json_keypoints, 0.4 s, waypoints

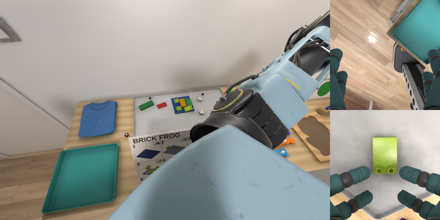R 92 -579 26, 0 0 -100, 26 -97 0, 32, tips 19 -24 109, 19 24 109, -19 24 109, -19 -24 109. L 456 341 370, 0 0 -100, 0 -100 0, 112, tips 19 66 131, 19 -66 131, -19 -66 131, -19 66 131. Base. Head -48 55. Camera 100 -54 677, 38 -43 -82, -74 -67 0
{"right": {"points": [92.2, -579.2, 146.1, 85.4, -553.9, 26.1, 99.0, -604.1, 26.0], "thumb": [18.6, -24.1, 109.3], "index": [18.6, 24.1, 108.8], "middle": [-18.6, 24.1, 108.9], "ring": [-18.6, -24.0, 108.9]}, "left": {"points": [455.8, 340.7, 490.1, 455.6, 274.8, 370.1, 455.6, 406.5, 370.1], "thumb": [18.6, 66.1, 131.0], "index": [18.6, -66.1, 131.0], "middle": [-18.6, -66.1, 131.0], "ring": [-18.6, 66.1, 131.0]}, "base": [0.0, 0.0, 0.000], "head": [-0.837, 0.959]}

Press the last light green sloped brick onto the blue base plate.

{"right": {"points": [92.0, -579.2, 133.0, 85.2, -553.7, 13.0, 98.9, -604.4, 12.9], "thumb": [18.6, -24.3, 109.3], "index": [18.6, 24.4, 108.5], "middle": [-18.6, 24.4, 108.7], "ring": [-18.6, -24.4, 108.8]}, "left": {"points": [455.8, 340.6, 490.1, 455.5, 274.8, 370.1, 455.5, 406.5, 370.1]}, "base": [0.0, -0.1, 0.000]}
